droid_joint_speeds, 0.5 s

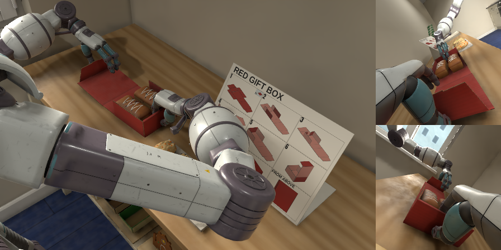R joints 61 50 -81 98 125 -29 -72, 590 -49 42, 8 42 -90, 17 89 43, 8, tips 21 38 153, 29 65 154, 6 68 154. L joints 33 37 -13 80 96 -85 -77, 645 299 66, 5 -35 -94, -11 93 -35, 83, tips 22 -5 153, 30 -108 155, 6 -109 154. Torso joints 565. Base. Camera -119 -759 938, 56 46 -68, 64 -77 0

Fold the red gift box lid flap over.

[0.00, 0.00, 0.00, 0.00, 0.00, 0.00, 0.00, 1.00, 0.000, 0.000, 0.000, 0.000, 0.000, 0.000, 0.000, 0.000, 0.000, 0.04, 0.01, 0.01, 0.27, 0.08, 0.04, 0.30, 0.42, -0.002, -0.006, 0.001, 0.000, 0.000, 0.000, 0.000, 0.000, 0.000, 0.001, 0.000, 0.000, 0.000]
